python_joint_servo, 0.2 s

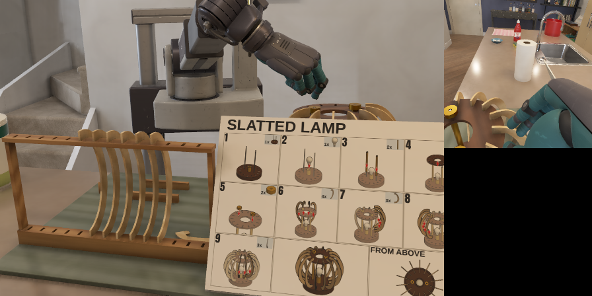R joints -7 104 233 47 -92 -27, 710 251 1222, -42 34 -84, 61 79 1, 14, tips 15 33 122, 23 62 123, 6 62 123, -9 31 78, -18 32 71. Torso joints 709. Base. Camera 1659 70 1412, -95 1 -30, 2 100 -3
arm.servo_j([-0.125, 1.814, 0.233, 0.828, -1.607, -0.470])
arm.gripper.move(0.014)
arm.move_thumb(0.015, 0.033, 0.122)
arm.move_index(0.023, 0.062, 0.123)
arm.move_middle(0.006, 0.062, 0.123)
arm.move_ring(-0.009, 0.031, 0.078)
arm.move_little(-0.018, 0.032, 0.071)
torso.move(0.709)
base.move(0.000, 0.000, 0.000)

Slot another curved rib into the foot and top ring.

arm.servo_j([-0.122, 1.814, 0.232, 0.831, -1.608, -0.472])
arm.move_index(0.023, 0.061, 0.122)
arm.move_little(-0.018, 0.032, 0.070)
base.move(-0.002, -0.007, 0.000)
